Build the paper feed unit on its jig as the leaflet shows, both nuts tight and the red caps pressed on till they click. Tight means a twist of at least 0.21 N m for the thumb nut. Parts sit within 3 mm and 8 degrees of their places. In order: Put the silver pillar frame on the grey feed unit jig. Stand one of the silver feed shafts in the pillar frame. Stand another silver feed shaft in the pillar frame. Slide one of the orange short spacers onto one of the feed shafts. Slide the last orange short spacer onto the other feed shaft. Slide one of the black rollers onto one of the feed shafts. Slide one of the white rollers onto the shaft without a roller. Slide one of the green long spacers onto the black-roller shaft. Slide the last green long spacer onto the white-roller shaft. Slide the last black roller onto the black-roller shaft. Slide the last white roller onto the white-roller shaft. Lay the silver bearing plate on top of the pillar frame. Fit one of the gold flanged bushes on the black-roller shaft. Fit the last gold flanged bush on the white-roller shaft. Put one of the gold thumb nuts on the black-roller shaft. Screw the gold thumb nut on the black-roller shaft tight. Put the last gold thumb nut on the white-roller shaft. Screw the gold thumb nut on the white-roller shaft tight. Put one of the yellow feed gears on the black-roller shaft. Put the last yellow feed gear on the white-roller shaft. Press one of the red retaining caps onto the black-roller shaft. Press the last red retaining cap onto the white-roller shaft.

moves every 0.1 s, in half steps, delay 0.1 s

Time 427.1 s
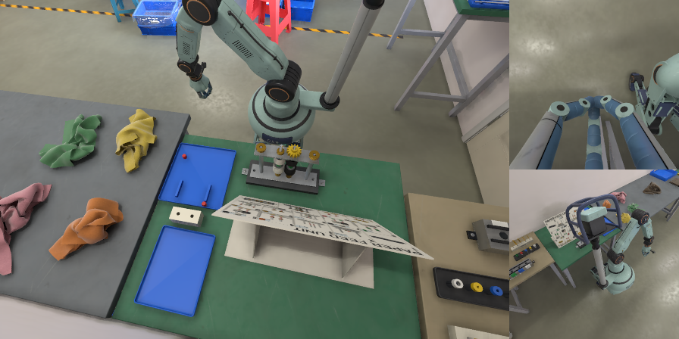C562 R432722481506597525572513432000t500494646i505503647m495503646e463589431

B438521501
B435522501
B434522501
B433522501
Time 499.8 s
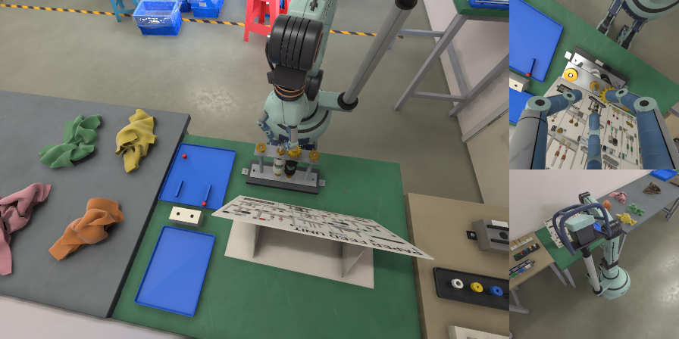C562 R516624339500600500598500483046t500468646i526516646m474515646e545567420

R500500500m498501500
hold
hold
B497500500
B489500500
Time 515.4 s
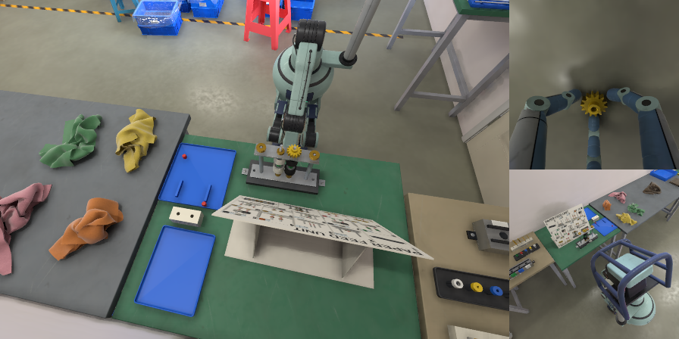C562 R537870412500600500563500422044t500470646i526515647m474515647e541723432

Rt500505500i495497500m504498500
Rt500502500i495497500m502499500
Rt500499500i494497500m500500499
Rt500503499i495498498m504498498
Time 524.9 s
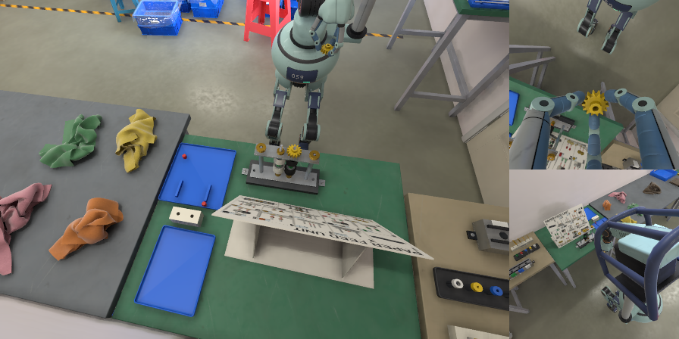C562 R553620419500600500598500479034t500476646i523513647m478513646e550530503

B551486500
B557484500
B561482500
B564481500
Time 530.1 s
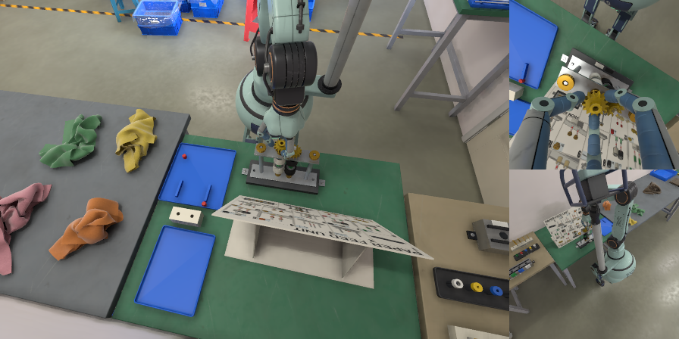C562 R515635339500600503598501480034t500476646i523513647m478512646e508530413

R500508500
R498508499
R500506500
R500506500
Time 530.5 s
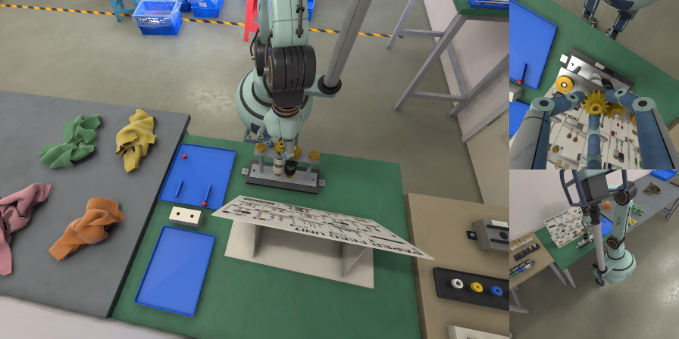C562 R515637339500600503598501480034t500476646i523513647m478512646e508530412

hold
hold
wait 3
R500504500
R502508501
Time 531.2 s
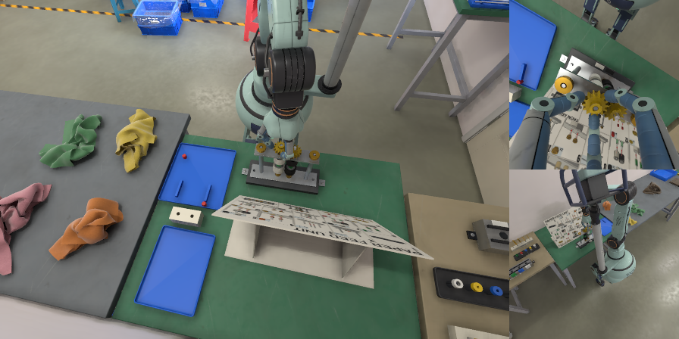C562 R515637339500600503598501480034t500476646i523513647m478512646e508530411

R502510501t501509497i489494496m512494495
R500510500t501506498i492496498m509495497
Rt500502499i497499499m503498499
R500500500t500499500i501501500m499500500
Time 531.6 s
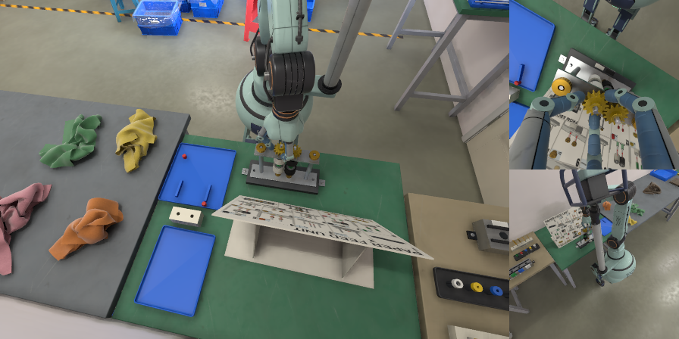C562 R515639339500600503598501480034t500476646i523513647m478513646e508530410

Rt500497500i502502500m497501500
Rt500495500i504503500m496502500
hold
Rm498501500
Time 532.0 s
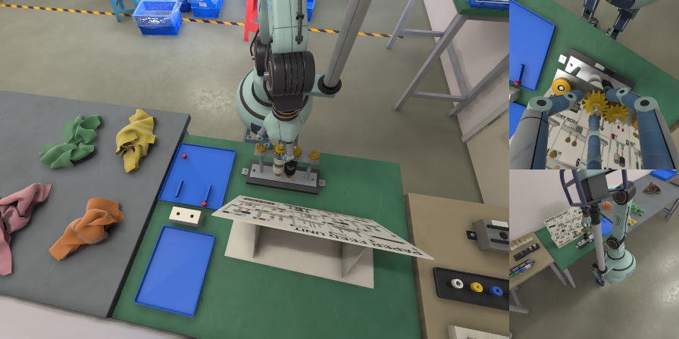C562 R515639339500600503598501480042t500472646i526515647m475514646e508530410

Rt500498500
hold
Rm499501500
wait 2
R500478500
R499456502
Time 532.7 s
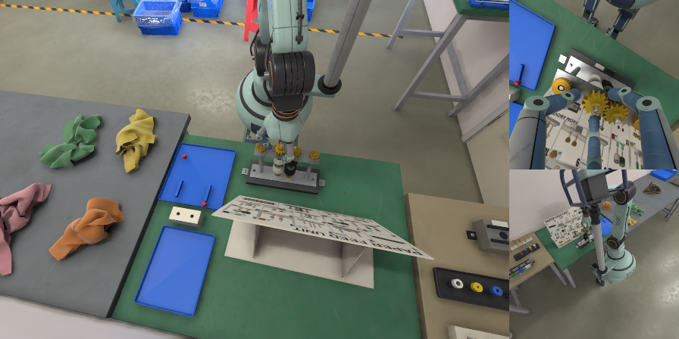C562 R515639339500600503598501480047t500469646i528516647m473516646e508530410

R490460503500502500500
R474474501500504500500t500505500i494496499m504497500
R447490502502508501500t500511500i489494499m509494500
R422504506502512501500m509494500
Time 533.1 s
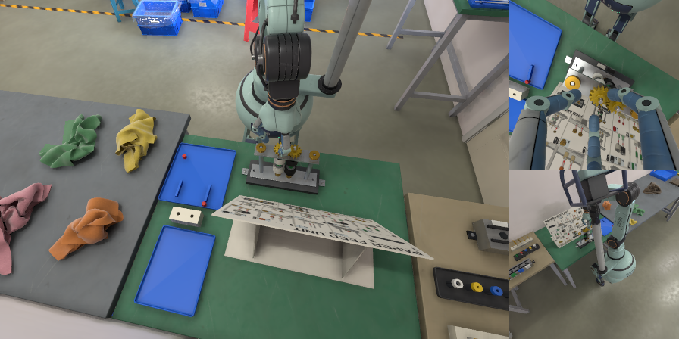C562 R511631339500600502597501477042t500471646i525515647m474515646e508530415

R405512513500516500500t500502499i496498498m503498499
R397518517499518502500t500505498i492495497m507496497
R395526523499520502500t500501500i499499500m501500500
R399532531500522503500t500505499i496497499m505498499
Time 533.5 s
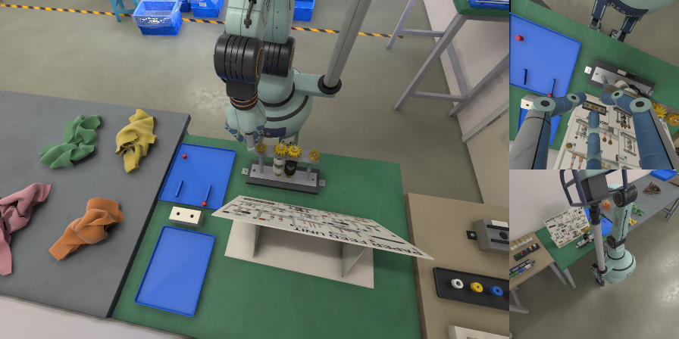C562 R490634342501600502594500466023t500479645i516509645m482510645e513530414

R401538535499524504500t500505499i494497498m507496498
R406546536499526504500t500500501i501501501m500500501
R410556536500526503500t500499500i500500501m500500501
R416562535499526502500t500497501i504502502m496502502
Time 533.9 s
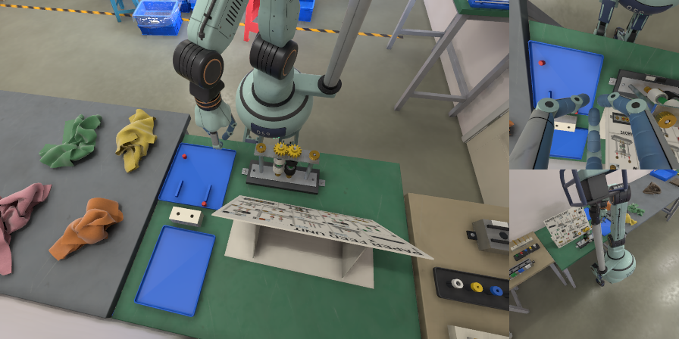C562 R469643350501600501586500449016t500483645i513508645m486508645e514530406

R418568535499524502500t500499501
R418570532500524503500i502501501m498501501
R418568522500522503500
R421564514500520503500
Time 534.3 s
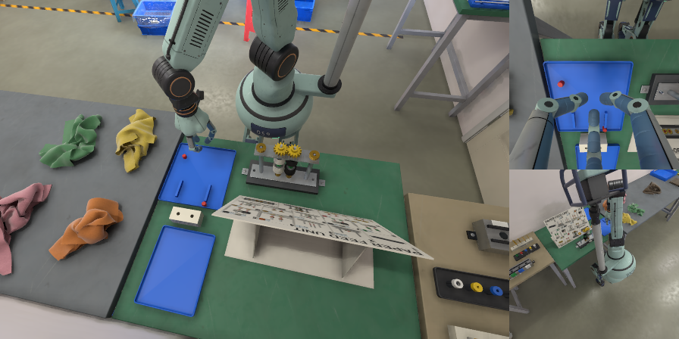C562 R452657357502600501575499434022t500481646i516509646m483510646e503533393

R423556508500518503500
R429546503498514503500
R449534503498510503500
R470522503500506503500
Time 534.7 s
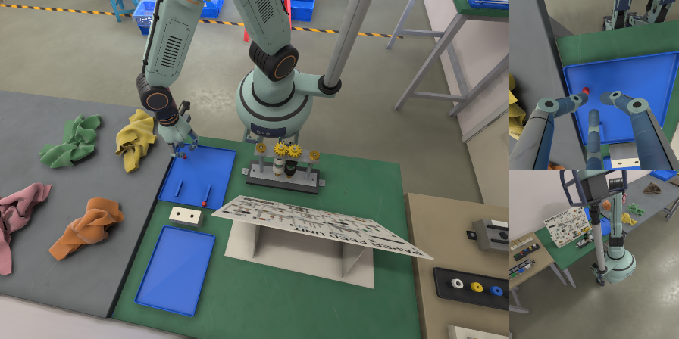C562 R436668358501600500567499426022t500481646i516509646m483510647e487539384

R486512502
R493506500
hold
R500502500
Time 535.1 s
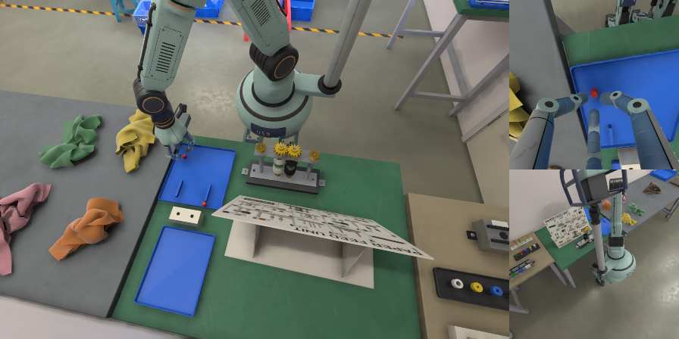C562 R433671359500600500566500425022t500481646i516509646m483510647e483541382

hold
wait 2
R500520500
R501540498
R501540498
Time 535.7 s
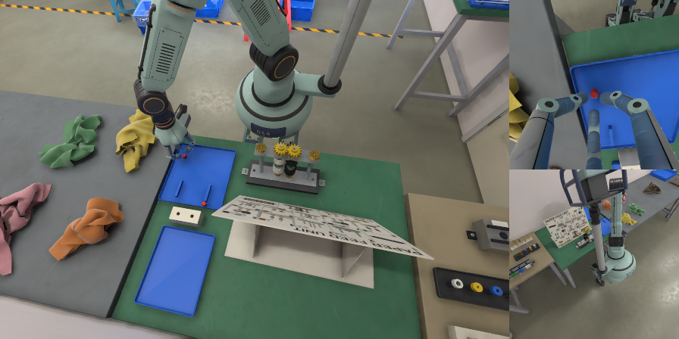C562 R433672359500600500566500425022t500481646i516509646m483510647e482542381

R500530500
R500516503
R499506502
R500502500
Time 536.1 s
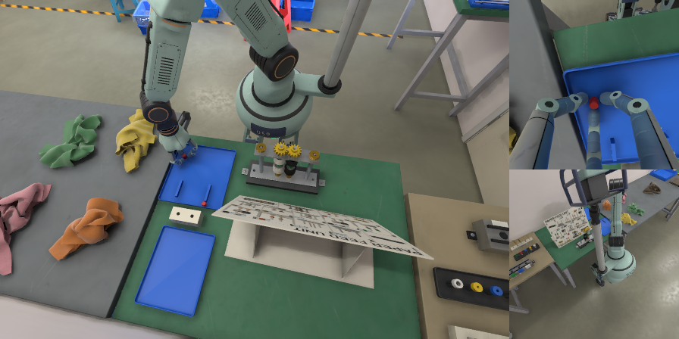C562 R433679358500600500566500425022t500481646i516509646m483510646e478545379

Rt500505500i496498500m504498500
hold
Ri496498500m504498500
Rt500505500i496498500m504498500
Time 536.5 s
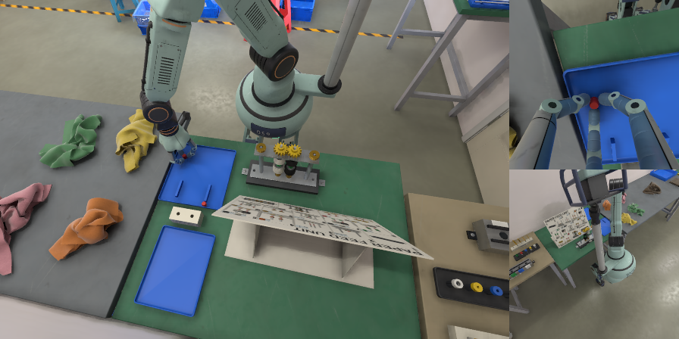C562 R433679358500600500566500425015t500485646i514508646m486508646e478545379

Ri496498500m504498500
R502502501t500501500i499500500m501499500
Rt500503498i494497497m506496497
R502500501t500508495i490494493m511494493
R502486501t500510494i487492492m514492492
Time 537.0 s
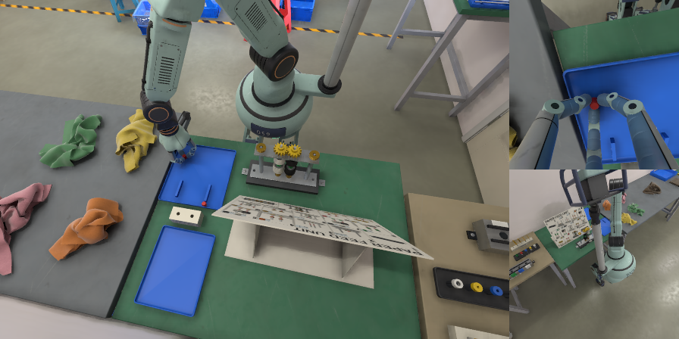C562 R433679358500600500566500425011t500487647i512507646m487507647e478545379

R504468498
R521458491
R542452483m512493493
R562444478500496500500i488494493
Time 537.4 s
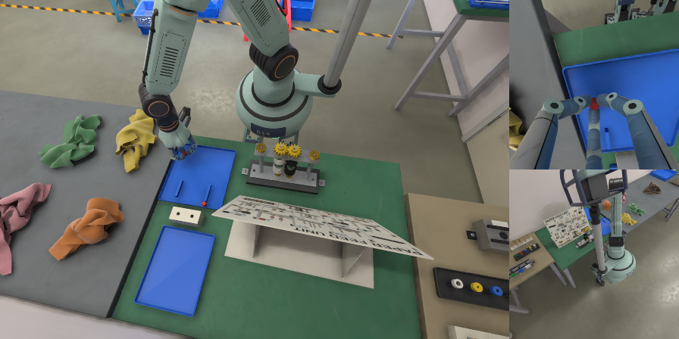C562 R436672357500600500566500425009t500488646i511506646m488507646e483542381

R574436476
R578430480501496498500
R577430482500494497500
R580432484500494497500
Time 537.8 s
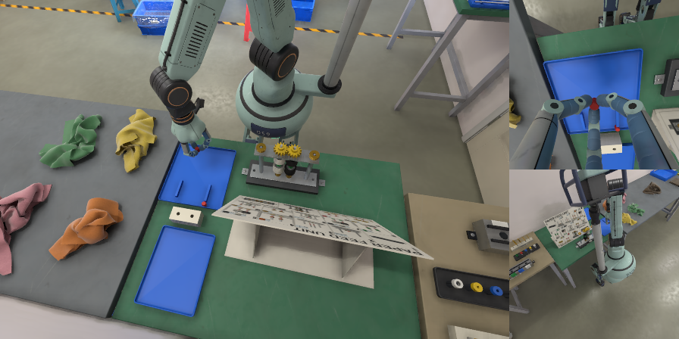C562 R452658352499600500568501427009t500488646i511506646m488507646e499535389

R587434486501494498500
R589436485501494498500
R586438483500494497500
R587442481500494497500
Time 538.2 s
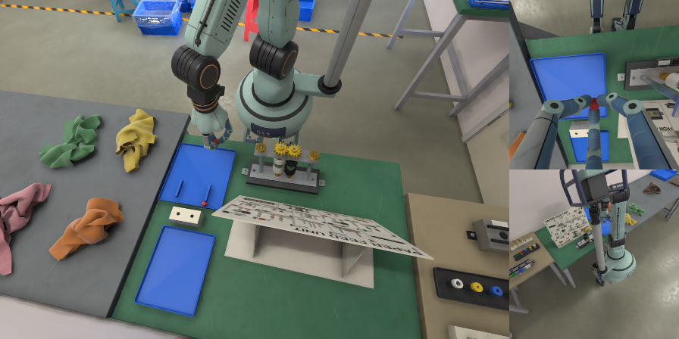C562 R471643349499600500571501430009t500488646i511506646m488507646e513531404

R588450480500496497500
R598456477500496497500
R606460475500494497500
R609466472500494497500
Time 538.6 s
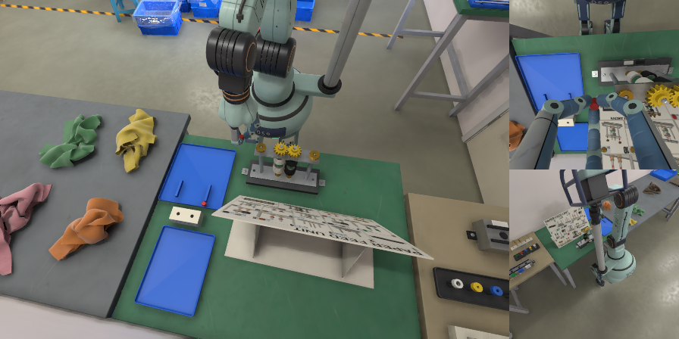C562 R491633345499600500574501432009t500488646i511506646m488507646e515530417

R606472465500494497500
R593480466
R581486469501498496500
R557492479501498496500
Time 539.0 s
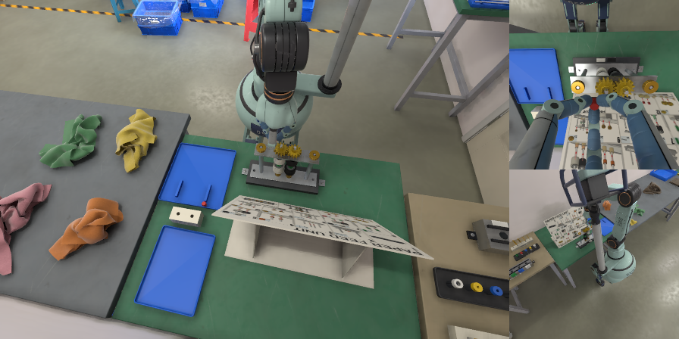C562 R512627338499600500576501435009t500488646i511506646m488507646e508530418

R535498488
R517502493
R508502496
R502502497
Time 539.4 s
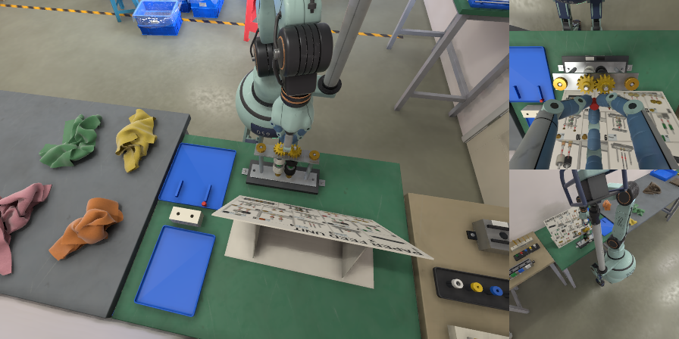C562 R519627336500600500576500435009t500488646i511506646m488507646e507530415

hold
Rt500508496m513493492
hold
hold
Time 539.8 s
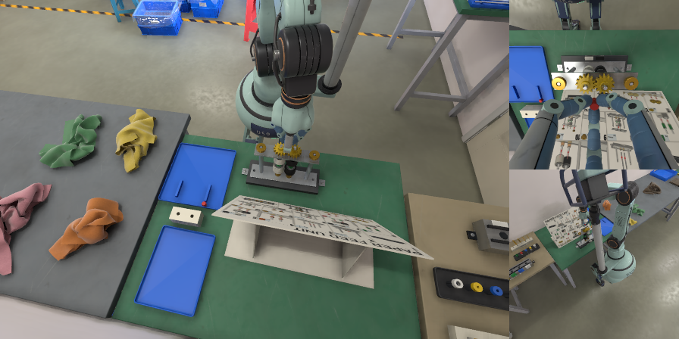C562 R519627335500600500576500435009t500488646i511506646m488507646e507530414

R515508506
R529518511
R526522511
R515520506
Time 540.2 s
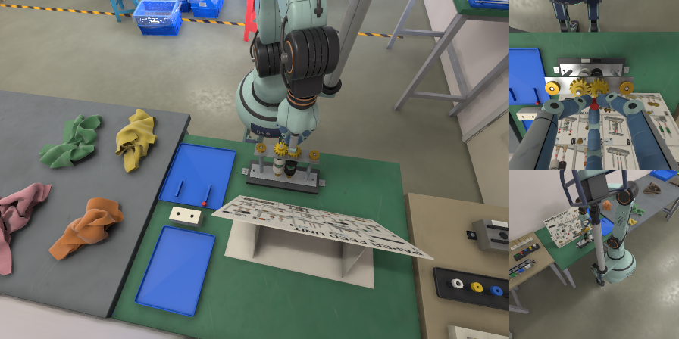C562 R523629337500600500576500435009t500488646i511506646m488507646e506530414

R507514505
R502508501
hold
hold
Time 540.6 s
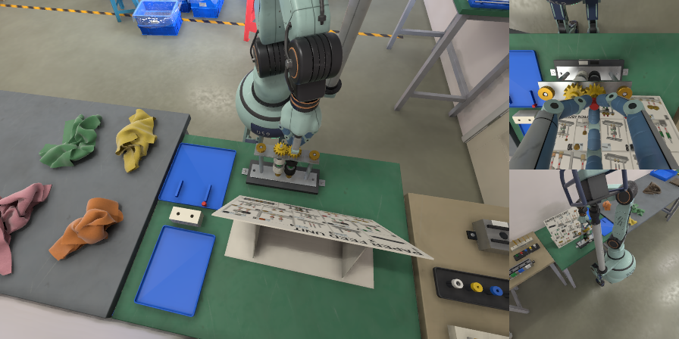C562 R524632337500600500576500435009t500488646i511506646m488507646e506530413

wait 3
R502502501
R502504501
R500506500i488495493
R500506500
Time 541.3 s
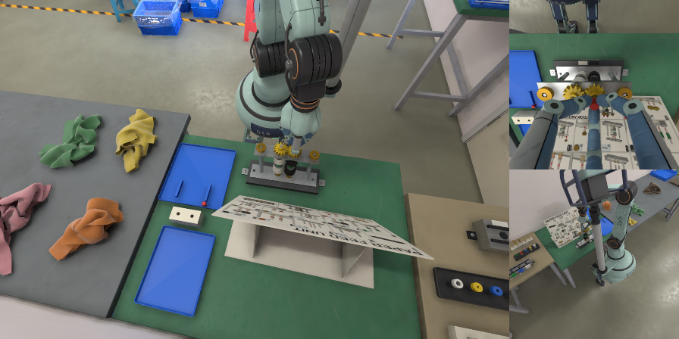C562 R525633338500600500576500435009t500488646i511506646m488507646e506530413

R500506500
R500506500
R500506500
R500506500
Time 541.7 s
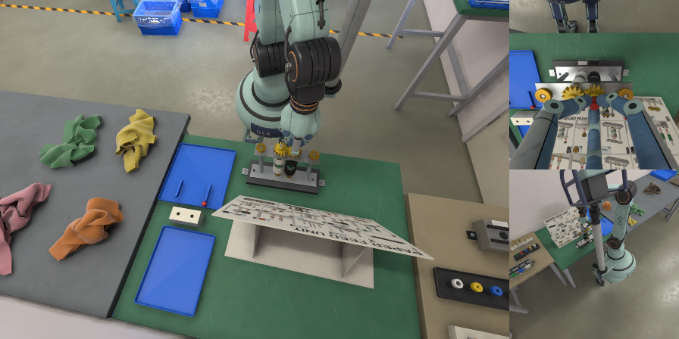C562 R525634337500600500576500435009t500488646i511506645m488507646e506530412

R500508500
R500510500
hold
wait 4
R500500500
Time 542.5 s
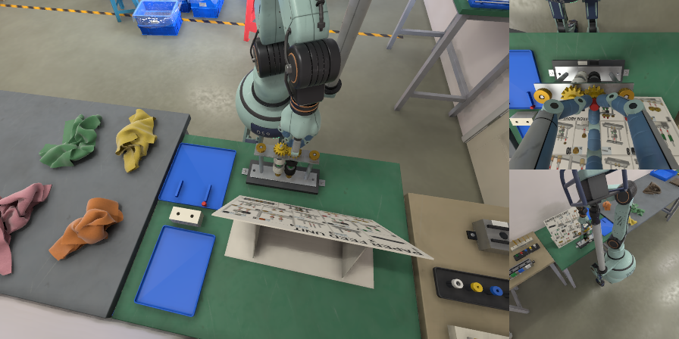C562 R525634337500600500576500435009t500488645i511506645m488507645e506530411

R500494500
R498490499
R498486499
Ri488496494
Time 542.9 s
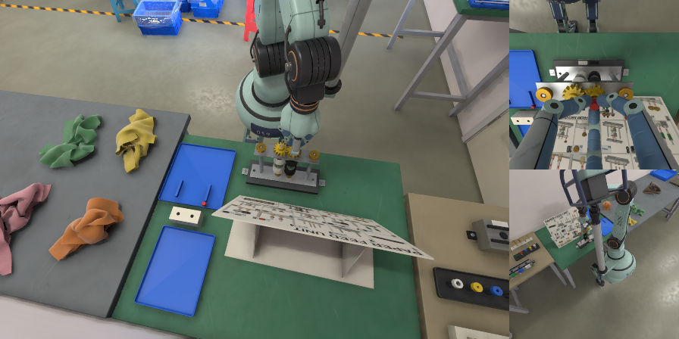C562 R524633337500600500576500435009t500488645i511506645m488507645e506530412

hold
hold
hold
hold
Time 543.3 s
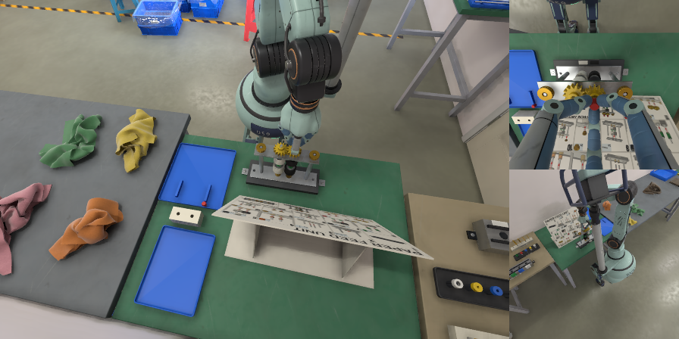C562 R524632337500600500576500435009t500488645i511507645m488507645e506530412

R500504500
R500508500
R498510499
R500508500t500506497i491496496m510494495
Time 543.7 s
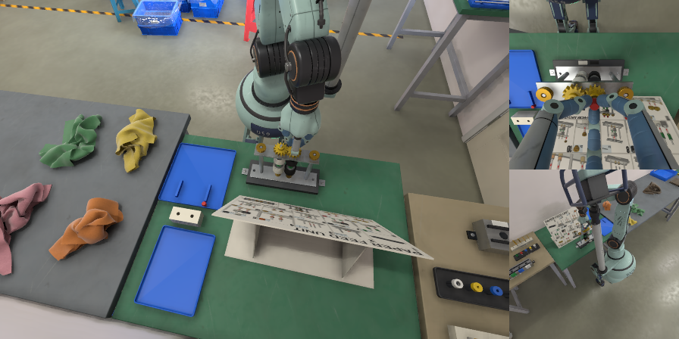C562 R524633337500600500576500435009t500488645i511507645m488507645e506530412

R500506500t500502499i497499499m503498498
R500502500t500499500i501501500m499501500
Rt500497500i503502500m497502500
Rt500495500i504503500m496502500
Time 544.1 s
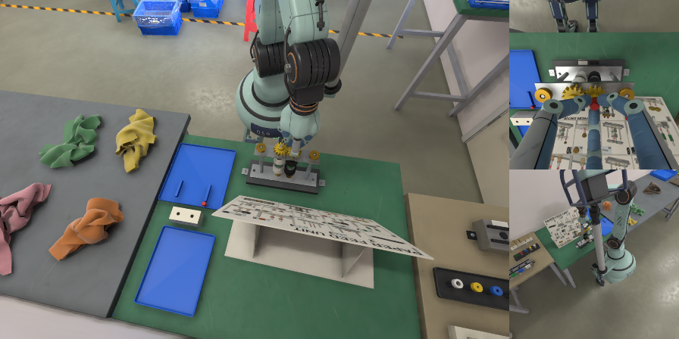C562 R524634337500600500576500435012t500487646i512507646m487508646e506530411

Ri503502500
Rt500496500
Rt500497501i502501501m498501501
Rt500497501i502501501
Ri502501501
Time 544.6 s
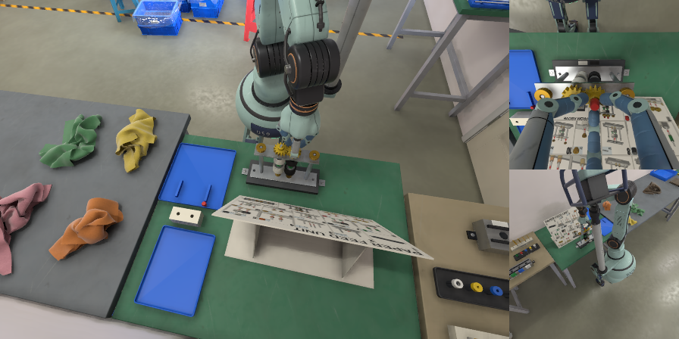C562 R524634337500600500576500435023t500481646i516510646m483510646e506530411

Rm499501500
Ri501500500
Ri501500500
R500498500
R500486500
R500472500
R500468500
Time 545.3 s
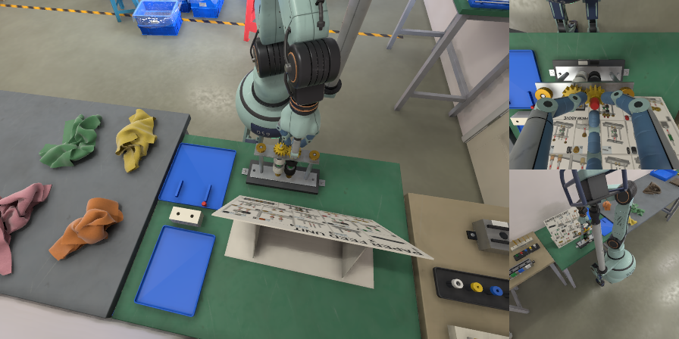C562 R524633337500600500576500435025t500479647i518510647m482511646e506530412

R498474499
R500486497
hold
hold
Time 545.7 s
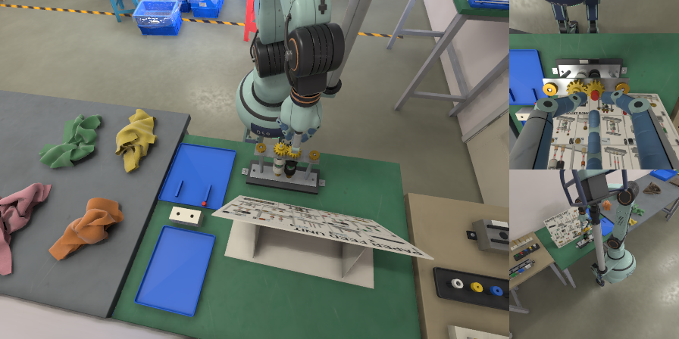C562 R524628337500600500576500435025t500479647i518510647m482511646e506530414

hold
Rt500496501i503502501m497501501
Rt500482505i515509505m485509505
Rt500460505i534520505m466520505
Rt500449500i546526500m454526500
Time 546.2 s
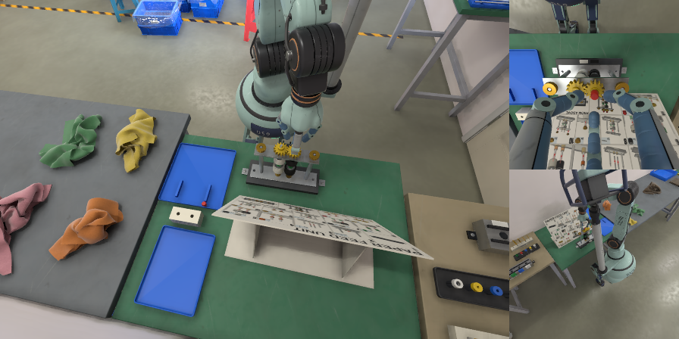C562 R524628337500600500576500435044t500469650i525515650m475515649e506530414

Rt500457495i540523495m460523495
Rm475514494
Rt500489497
hold
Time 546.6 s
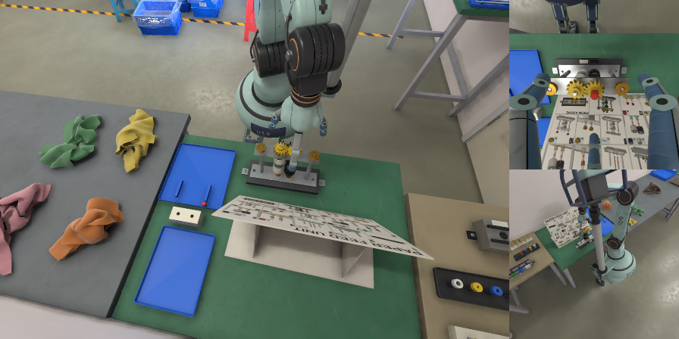C562 R524628337500600500576500435142t500420647i569540647m431540647e506530414

hold
hold
R477494498500496500500t500513500i489494500m511494500
R450492494500494500500
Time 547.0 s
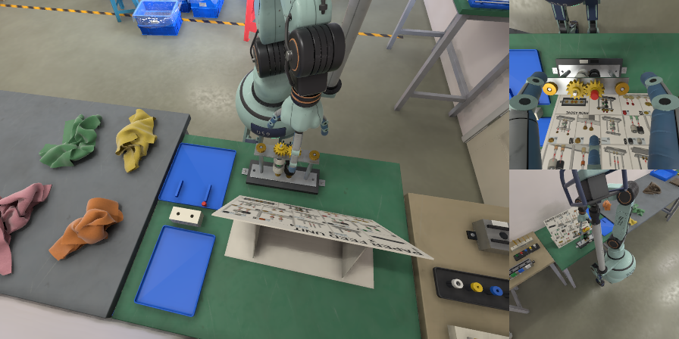C562 R524628337500600500577500436142t500418647i571541646m429541646e506530414

R422494488500492500500i490494500m510494500
R401500483499488502500t500507499i491495499m509495499
R395512481499486502500t500506500i490494500m510494500
R396526480500484503500t500505500i490494500m510494500
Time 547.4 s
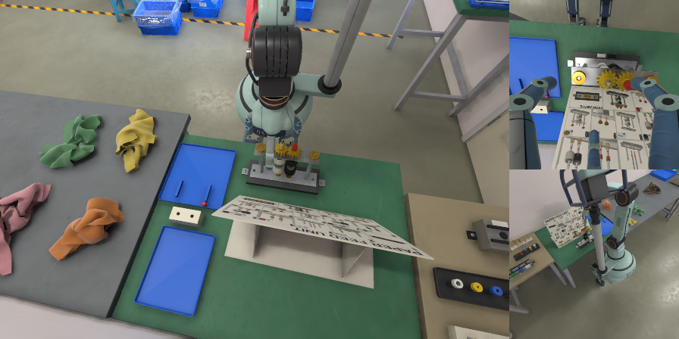C562 R506627334501600500581499442116t500433647i557533647m443533647e509530415

R403540474500482503500t500506500i489494500m511494500
R405552471500480503500t500507500i490494500m510494500
R412560469499480502500t500508500i490494500m510494500
R418562466499482502500t500509500i490494496m510494496
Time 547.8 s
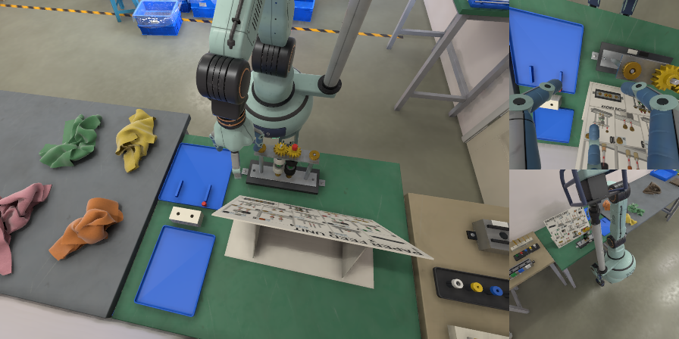C562 R485636328501600500589499454092t500441647i544526647m456526646e510531402

R425564468500482503500t500509500i490494493m510494493
R427568468499482504500t500509500i489494488m511494488
R430574464498482503500t500508500i489494489m511494489
R435576461499484502500t500512494i490494493m510494493
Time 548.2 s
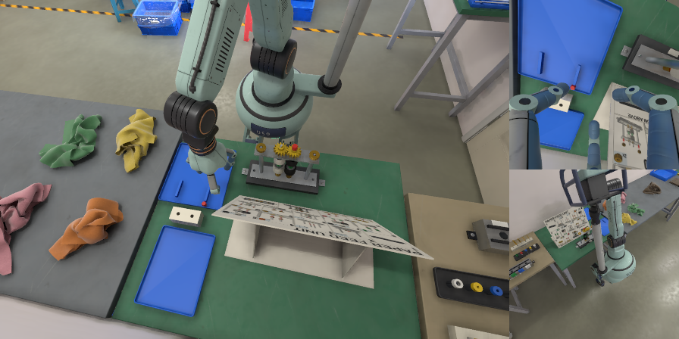C562 R468650321501600500594500466064t500451647i531518638m469518638e502536385

R448576460499486502500t500512490i491494497m510494497
R461572465499488502500t500512488i495497499m505497499
R479556478499492502500t500511491i495497500m505497500
R493538490499496502500t500509495i496498500m504498500
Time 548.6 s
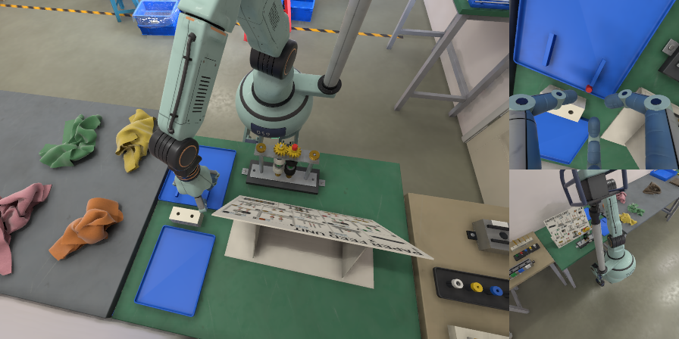C562 R457666314501600501597499476039t500466636i521512633m479512633e492545370

R500524497t500507498m503498500
R500512500499498502500t500506499
R500506500t500505500
R500502500t500503499i499499499m501499499
